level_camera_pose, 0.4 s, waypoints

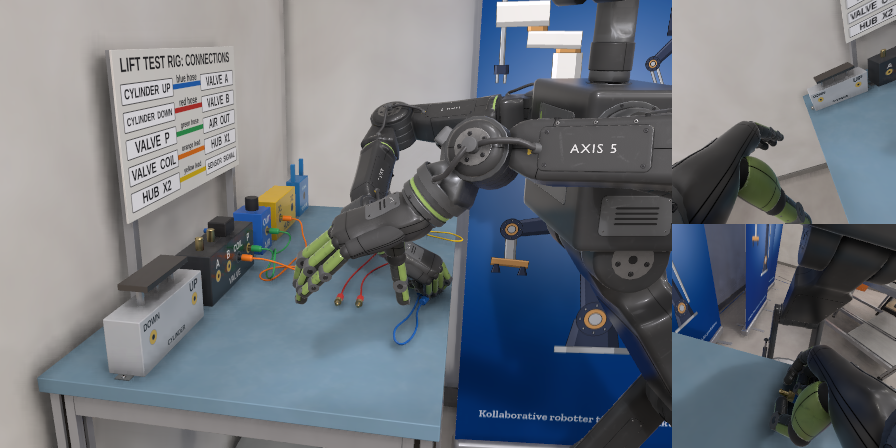R 179 489 1156, 14 92 37, 94 -1 -33, 8, tips 18 30 106, 18 64 108, 6 44 74, -10 40 66, -21 39 59. L 21 283 675, -13 97 21, 99 14 -1, 96, tips 15 12 123, 21 -106 124, 4 -106 125, -13 -107 122, -28 -104 102. Base. Camera 487, 0 29 96, 100 0 0
R545622539514592537594499467008t500500500i500500500m500500500r500500500l500500500 L505571419487597521599514499096t500500500i500500500m500500500r500500500l500500500 B500500500

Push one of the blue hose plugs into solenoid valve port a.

R544624540514591540594500466002t500504500i501495500m499500500l499499500
